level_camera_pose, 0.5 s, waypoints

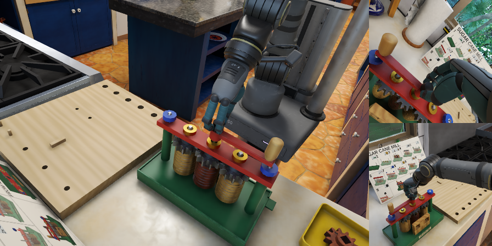R 97 275 362, 0 100 0, -59 -1 -81, 12, tips 12 26 104, 19 50 105, 3 51 104. Base. Camera 471, 7 61 79, 99 -11 0
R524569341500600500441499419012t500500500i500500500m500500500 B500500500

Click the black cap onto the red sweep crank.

R524569341500600500441500419000t503513496i498492497m501495498
